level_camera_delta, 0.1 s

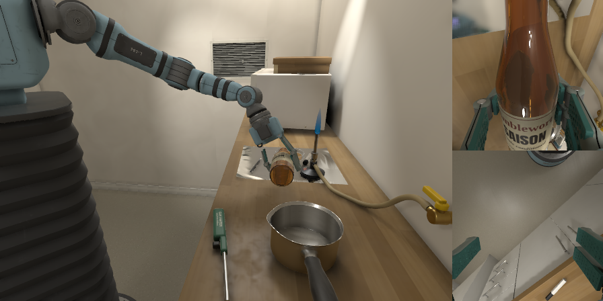R -412 157 25, 0 100 0, 81 0 59, 120. L 162 312 636, 41 82 -40, 85 -51 -16, 58. Camera 383, -1 37 93, 100 2 0

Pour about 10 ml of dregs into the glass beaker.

R499500500 L500495500497500502490
